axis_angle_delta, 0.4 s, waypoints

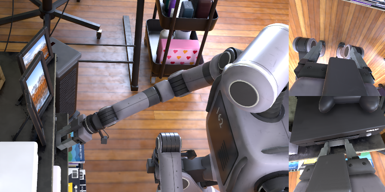R 576 -315 26, 77 1 -64, 0 -100 0, 49. L 278 -28 179, 0 0 -100, 0 -100 0, 94. Camera 582 771 1460, -17 -66 -73, -99 11 14

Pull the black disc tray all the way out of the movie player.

right position: -3.0 0.3 0.0; rotation: 0.99 0.13 -0.05 0.1; gripper: 4.0
